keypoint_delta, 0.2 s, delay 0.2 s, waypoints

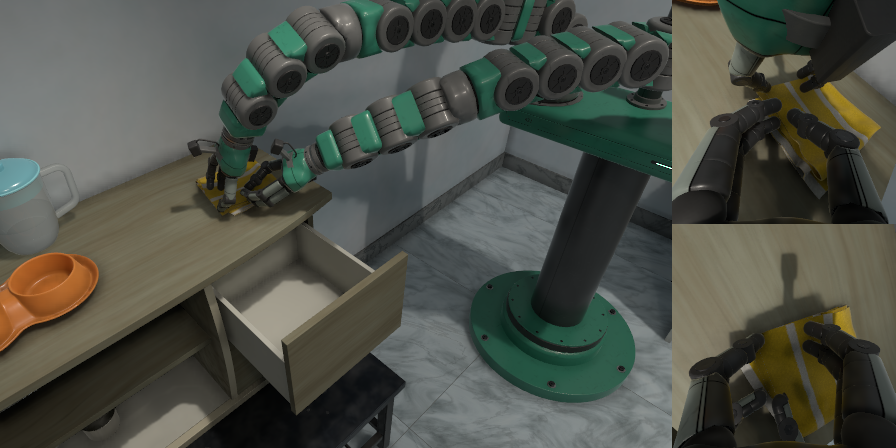R -251 582 807, -40 91 10, -32 -24 92, 42, tips 0 -30 146, 12 29 146, -12 29 147. L -184 572 807, -87 49 6, -5 -22 97, 6, tips 0 12 145, 12 -11 146, -12 -11 147. Camera 1407, -1 64 77, 100 2 0

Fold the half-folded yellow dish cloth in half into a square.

R499504499503501495499498506t500493501i500500500m500500499 L500510501499499503499501495t500500500i500500500m500500500
